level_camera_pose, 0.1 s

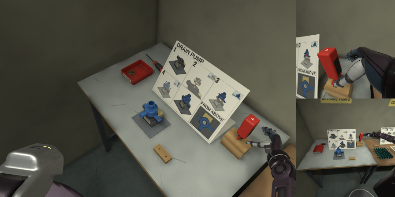R 412 719 417, -39 60 69, 81 -13 57, 76, tips 13 -5 104, 17 83 105, 3 84 105, -11 84 102, -23 86 87. Base. Camera 891, 0 77 64, 100 0 0
R603680354461560569581487557076t500500500i500500500m500500500r500500500l500500500 B500500500

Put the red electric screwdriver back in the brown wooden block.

R604675345460560569581487557077m500501500l500498501
